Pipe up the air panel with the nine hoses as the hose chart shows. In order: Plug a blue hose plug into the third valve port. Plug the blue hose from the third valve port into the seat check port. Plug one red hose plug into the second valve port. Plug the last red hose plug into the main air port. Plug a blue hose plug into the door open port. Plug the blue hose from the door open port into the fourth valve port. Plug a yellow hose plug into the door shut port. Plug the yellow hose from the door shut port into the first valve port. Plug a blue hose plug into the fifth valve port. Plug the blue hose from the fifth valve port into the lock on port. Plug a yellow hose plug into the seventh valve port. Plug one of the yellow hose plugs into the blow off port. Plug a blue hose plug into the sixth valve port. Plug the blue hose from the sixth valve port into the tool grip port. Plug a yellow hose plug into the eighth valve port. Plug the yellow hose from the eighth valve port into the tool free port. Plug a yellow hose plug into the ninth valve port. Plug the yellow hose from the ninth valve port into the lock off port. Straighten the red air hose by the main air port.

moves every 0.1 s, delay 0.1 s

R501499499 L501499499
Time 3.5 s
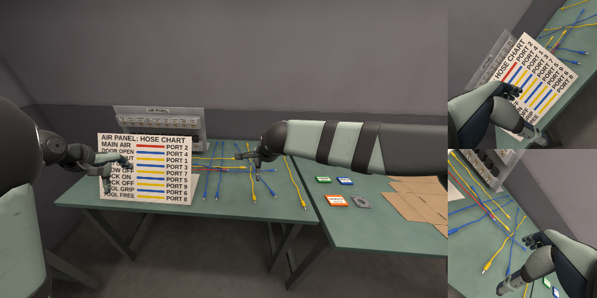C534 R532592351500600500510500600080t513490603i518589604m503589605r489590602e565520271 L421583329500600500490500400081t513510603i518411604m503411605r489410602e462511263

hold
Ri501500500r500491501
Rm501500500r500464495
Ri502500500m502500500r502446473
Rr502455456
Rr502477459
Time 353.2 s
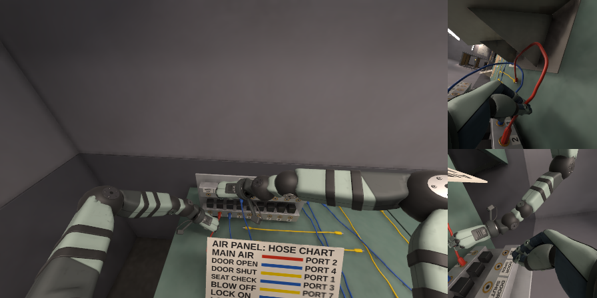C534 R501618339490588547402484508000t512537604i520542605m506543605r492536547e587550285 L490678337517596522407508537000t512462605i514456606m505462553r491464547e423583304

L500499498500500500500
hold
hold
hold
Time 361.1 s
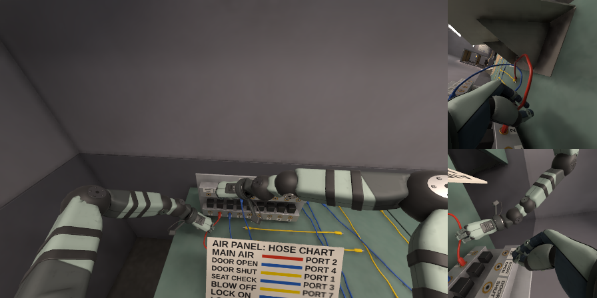C534 R501618339490588547402484508000t512537604i520542605m506543605r492536547e588550286 L482676335515597520406507534000t512469604i513452605m505463562r492466556e418579302

L494497498
L494497498500499500500
L495497498i500502500
L495497498
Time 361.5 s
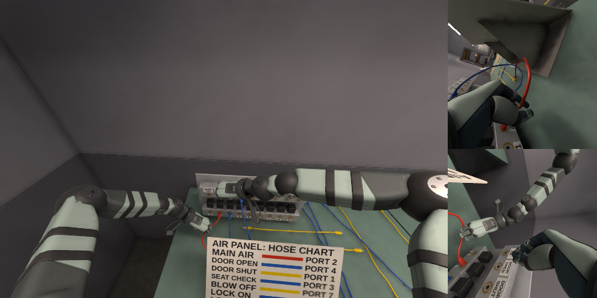C534 R501618339490588547402484508000t512537604i520542605m506543605r492536547e587550286 L479675335514597520406507532000t512469604i513452606m505463562r492466556e416578301

L494497498499500501500
L494497499499499501500
L495497499i500502499
L495497499
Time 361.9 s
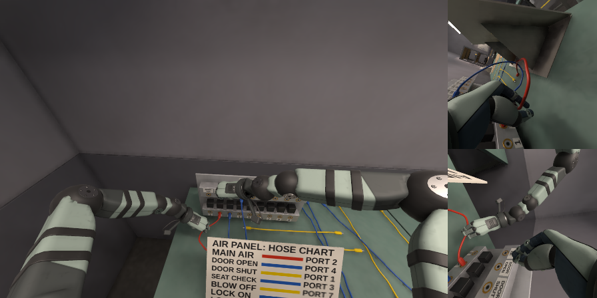C534 R501618339490588547402484508000t512537604i520542605m506543605r492536547e587550286 L477674335513597519405507531000t512469604i513452606m505463562r492466556e415577301

L494497499i500503499
L494497499499499500500i500502499
L494497499
L495496499500499500500
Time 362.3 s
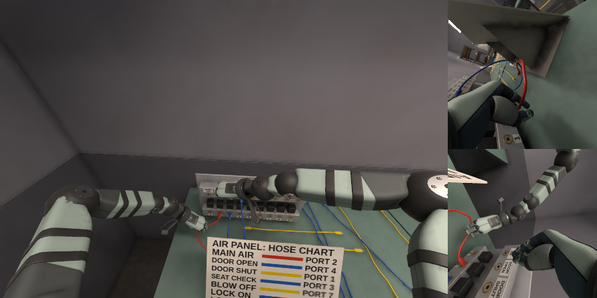C534 R501618339490588547402484508000t512537604i520542605m506543605r492536547e588550286 L475673335513597518405507530000t512469604i513453605m505463562r492466556e413576300

L495496499500499501500
L495496499500498501500
L495497500500498500500
L495497500
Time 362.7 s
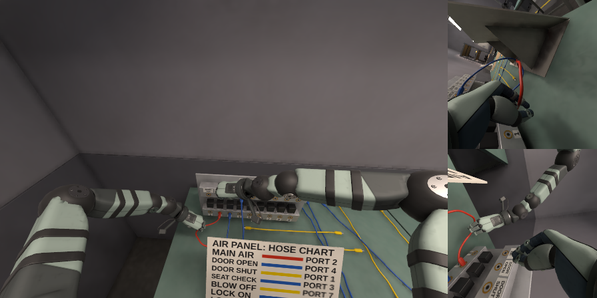C534 R501618339490588547402484508000t512537604i520542605m506543605r492536547e588550286 L473672335512598518404506528000t512469604i514453605m505463562r492466556e412575299

L495497500500499500500
L495497499500498500500
L495497499i499500500
L495497499500499500500i499500500
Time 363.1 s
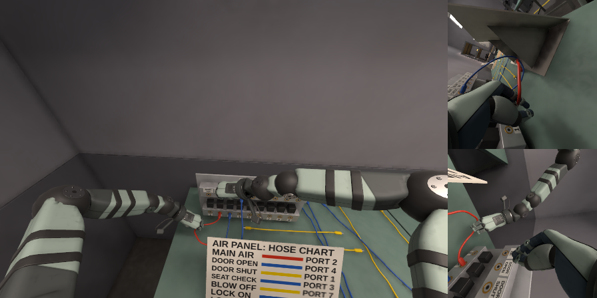C534 R501618339490588547402484508000t512537604i520542605m506543605r492536547e588550286 L470671335512598518404507526000t512469604i514453605m505463562r492466556e410574298

L495496500500499500500i499500500
L495496500499498500500i500501500
L495496499i500501500
L495497499500499500500
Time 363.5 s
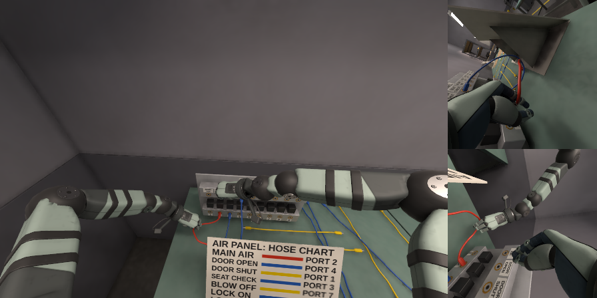C534 R501618339490588547402484508000t512537604i520542605m506543605r492536547e588550286 L468670335511598518403507524000t512469604i513452606m505463562r492466556e408574297

L495496499500499500500m500501500
L494496499500498500500
L494496499
L495497499500499500500i500503499
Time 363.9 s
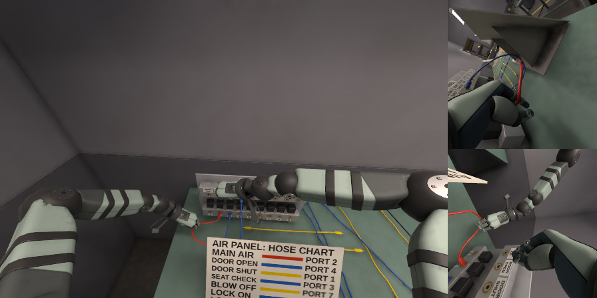C534 R501618339490588547402484508000t512537604i520542605m506543605r492536547e587550286 L466669335511598518403507522000t512469604i513452606m505463563r492466556e407573295

L495497499500499500500
L494497499500498500500e495502497
L494496499
L494496499500499500500
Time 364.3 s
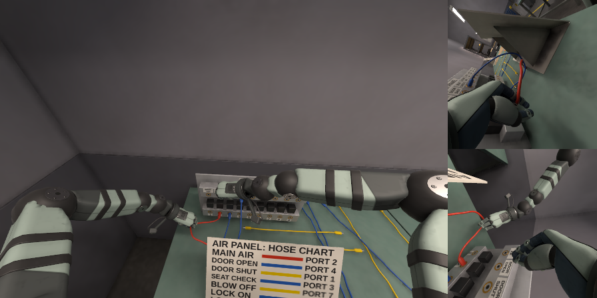C534 R501618339490588547402484508000t512537604i520542605m506543605r492536547e587550286 L464668336510598518402507520000t512469604i513452606m505464563r492466556e405573294

L494496498500499500500
L495496498499498500500
L494496499i500504498m499500499
L493496499500499500500i501505498
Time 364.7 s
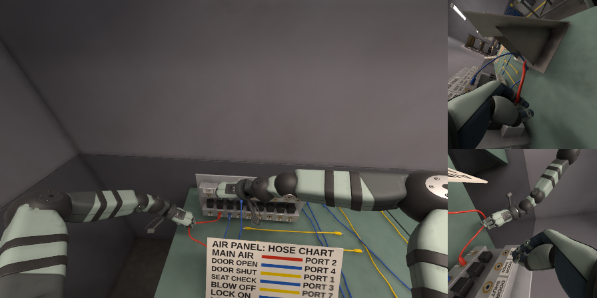C534 R501619339490588547402484508000t512537604i520542605m506543605r492536547e587550286 L462668336510598517402507518000t512469604i513451606m505464563r492466556e403573293

L493496499500499500500
L494496498500498500500
L500499498500500500500
L501500498500500500500i500506499
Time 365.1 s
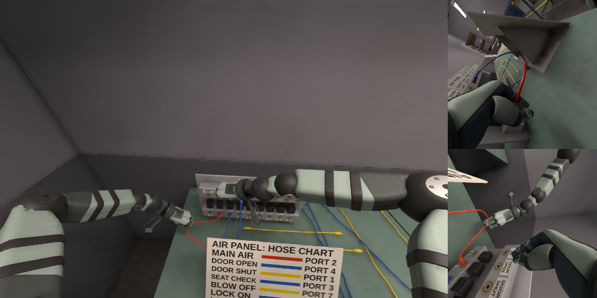C534 R501619339490588547402484508000t512537604i520542605m506543605r492536547e587550286 L460666336509598517402507516000t512469604i513451605m505463562r492466556e402572291

hold
hold
Li501507498m501500501
hold
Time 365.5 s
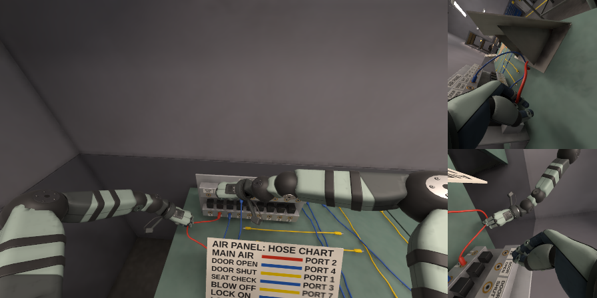C534 R501619339490588547402484508000t512537604i520542605m506543605r492536547e587550286 L460667336509598517402506516000t512469604i513451606m504464562r492466556e403572292

Lm501499501
Li501507498
hold
hold
